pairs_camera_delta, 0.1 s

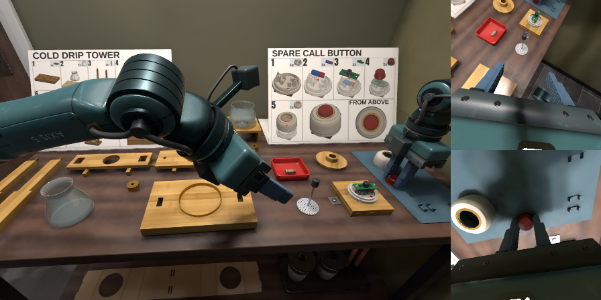R 419 69 515, 0 83 56, 4 56 -83, 26. L 65 41 327, 65 43 62, 39 52 -76, 78. Base. Camera 363, 0 -83 -56

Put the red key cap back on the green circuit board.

R: position x=-3 y=-12 z=-9 rotation rx=-0.1 ry=-0.1 rz=+0.1 grip=-5 | L: position x=+0 y=+0 z=+0 | base forward=+0 left=+0 turn_left=+0.0
